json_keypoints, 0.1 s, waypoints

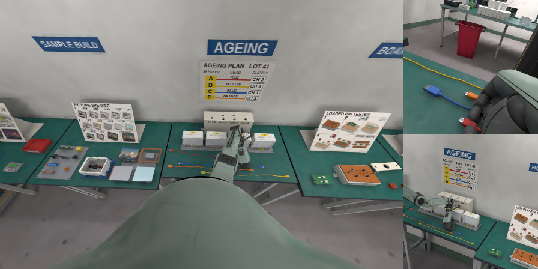R 491 -332 777, -2 -38 -92, -100 3 1, 2, tips 23 40 128, 24 69 131, 8 52 90, -13 48 79. Base. Camera 102 -1 1676, 58 -1 -81, -2 -100 0
{"arm": {"points": [492.8, -286.5, 888.3, 501.7, -332.5, 777.3, 479.8, -331.9, 777.5], "thumb": [22.7, 39.7, 128.1], "index": [24.4, 69.1, 130.8], "middle": [7.9, 52.2, 90.0], "ring": [-13.2, 48.3, 79.4]}, "base": [0.0, 0.0, 0.000]}

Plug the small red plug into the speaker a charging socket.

{"arm": {"points": [490.7, -286.1, 884.7, 497.9, -331.9, 773.6, 478.0, -331.3, 773.9], "thumb": [22.8, 45.0, 126.3], "index": [25.7, 63.4, 128.1], "middle": [7.9, 52.2, 86.0], "ring": [-13.2, 48.3, 76.4]}, "base": [-0.1, 0.0, 0.000]}
